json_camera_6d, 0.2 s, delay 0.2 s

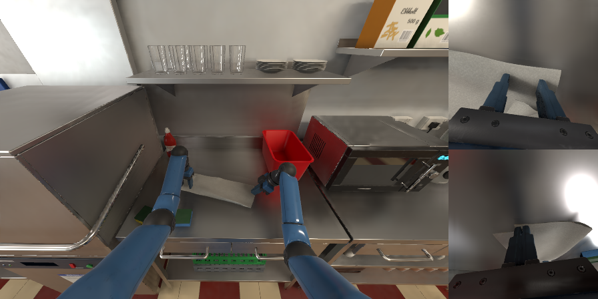R 161 225 801, -53 59 61, -28 56 -78, 1. L -215 199 846, 0 82 58, -96 -16 22, 47. Camera 664, 0 -82 -57
{"right": {"position": [0.161, 0.225, 0.801], "rotation": [0.799, 0.587, 0.131, -0.280, 0.556, -0.783], "gripper": 0.001}, "left": {"position": [-0.215, 0.199, 0.846], "rotation": [-0.267, 0.557, -0.787, -0.964, -0.158, 0.215], "gripper": 0.047}}

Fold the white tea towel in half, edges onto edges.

{"right": {"position": [0.166, 0.217, 0.818], "rotation": [0.800, 0.587, 0.128, -0.282, 0.555, -0.783], "gripper": 0.006}, "left": {"position": [-0.215, 0.201, 0.848], "rotation": [-0.268, 0.555, -0.787, -0.964, -0.154, 0.219], "gripper": 0.047}}
